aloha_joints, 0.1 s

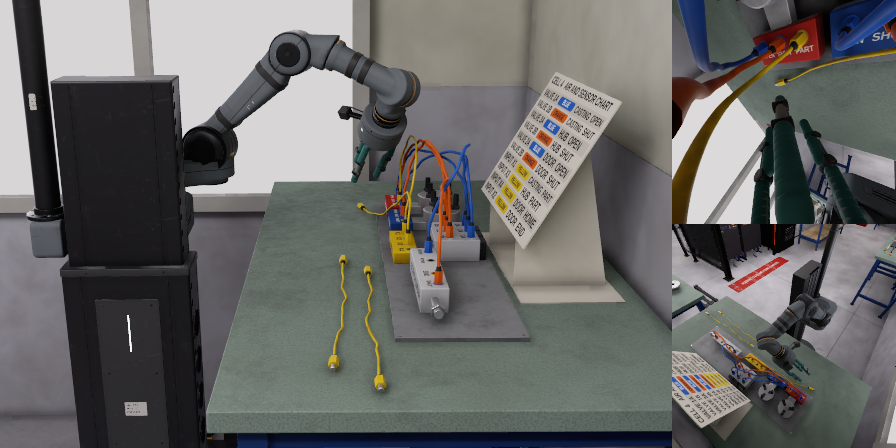R joints 68 35 36 79 0 109 -82, 213 -496 982, 64 21 -74, -66 -35 -67, 52. Torso joints 683. Base. Camera -1739 -400 1444, 96 -1 -29, -2 -100 -1
[1.186, 0.611, 0.636, 1.385, 0.002, 1.901, -1.432, 0.40, 0.683, 0.000, 0.000, 0.000]

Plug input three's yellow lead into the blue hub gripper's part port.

[1.147, 0.660, 0.722, 1.433, 0.127, 1.840, -1.394, 0.40, 0.683, 0.000, 0.000, 0.000]
